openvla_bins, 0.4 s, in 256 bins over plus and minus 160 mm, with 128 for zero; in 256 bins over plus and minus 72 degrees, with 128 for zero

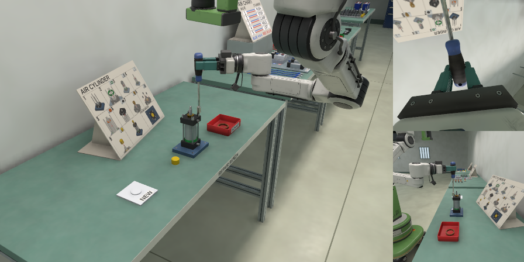R 8 -240 1228, -100 2 -3, 3 46 -89, 32. Base. Camera 684, 1 -89 -45

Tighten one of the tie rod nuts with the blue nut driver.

128 122 122 129 124 127 0 128 128 128
